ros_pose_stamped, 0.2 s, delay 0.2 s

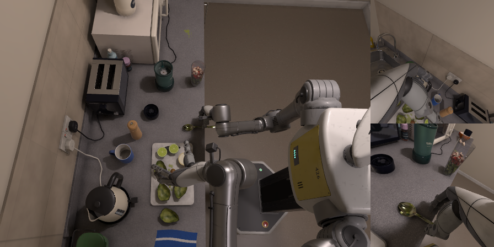R 437 -296 961, 16 32 -93, 13 -94 -30, 33, tips 14 26 134, 26 75 136, 7 76 135, -10 43 71. L 583 -2 1443, 41 -68 -60, -72 -65 25, 104, tips 9 10 133, 25 -112 135, 6 -113 135, -11 -113 131. Camera 564 184 2219, -3 -35 -94, -100 -2 4
right_pose: {position: {x: 0.4367, y: -0.2958, z: 0.9611}, orientation: {x: -0.982, y: -0.051, z: -0.087, w: 0.160}}
right_gripper: {position: 0.0335}
right_thumb: {thumb_x: 0.0145, thumb_y: 0.0258, thumb_z: 0.1342}
right_index: {index_x: 0.0257, index_y: 0.0753, index_z: 0.1356}
right_middle: {middle_x: 0.0072, middle_y: 0.0758, middle_z: 0.1353}
right_ring: {ring_x: -0.0104, ring_y: 0.0433, ring_z: 0.0711}
left_pose: {position: {x: 0.5828, y: -0.0023, z: 1.4429}, orientation: {x: 0.840, y: -0.312, z: 0.347, w: 0.278}}
left_gripper: {position: 0.1037}
left_thumb: {thumb_x: 0.0088, thumb_y: 0.0099, thumb_z: 0.1331}
left_index: {index_x: 0.0249, index_y: -0.1125, index_z: 0.1348}
left_middle: {middle_x: 0.0065, middle_y: -0.1125, middle_z: 0.1353}
left_ring: {ring_x: -0.0114, ring_y: -0.1132, ring_z: 0.1313}

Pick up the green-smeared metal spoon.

right_pose: {position: {x: 0.4069, y: -0.3272, z: 0.9671}, orientation: {x: -0.913, y: -0.083, z: -0.130, w: 0.378}}
right_gripper: {position: 0.0334}
right_thumb: {thumb_x: 0.0149, thumb_y: 0.0261, thumb_z: 0.1347}
right_ring: {ring_x: -0.0104, ring_y: 0.0433, ring_z: 0.0706}
left_pose: {position: {x: 0.5819, y: -0.0043, z: 1.4435}, orientation: {x: 0.840, y: -0.312, z: 0.348, w: 0.277}}
